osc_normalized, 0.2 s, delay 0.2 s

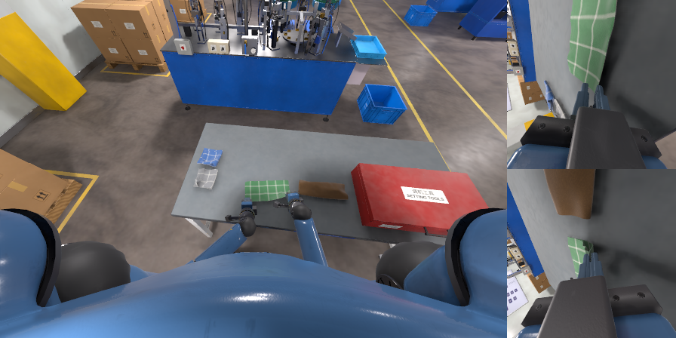R 455 -188 837, 66 3 -75, -74 -13 -66, 2. L 427 31 833, 74 2 -67, -67 -3 -74, 14. Base. Head 0 58. Camera 99 0 1682, 53 0 -85, 0 -100 0

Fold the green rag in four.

[0.037, 0.026, 0.050, -0.100, 0.124, 0.136, 0.97, -0.018, 0.009, 0.046, 0.006, 0.009, -0.001, 0.70, 0.000, 0.000, 0.000, 0.000, 0.000]
